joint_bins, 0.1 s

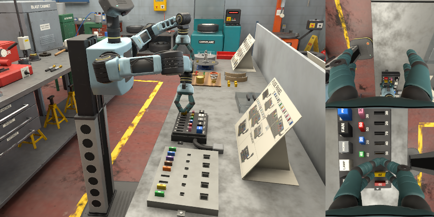R joints 99 9 -108 94 -82 98 89, 397 -56 941, -5 -42 -90, -99 11 1, 0, tips 19 -4 130, 19 5 131, -19 20 131, -19 -19 131. L joints 124 74 -97 116 -70 108 39, 381 310 1128, 0 0 -100, 99 -11 0, 112, tips 19 66 131, 19 -66 131, -19 -66 131, -19 66 131. Torso joints 705. Base. Camera 396 -1248 1473, -8 91 -40, 100 8 -1

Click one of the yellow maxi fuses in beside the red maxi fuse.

128 128 128 128 128 128 128 0 128 128 128 128 128 128 128 128 128 128 128 128 128 128 128 128 128 128 128 255 128 128 128 128 128 128 128 128 128 128 128 128 128 128 128 128
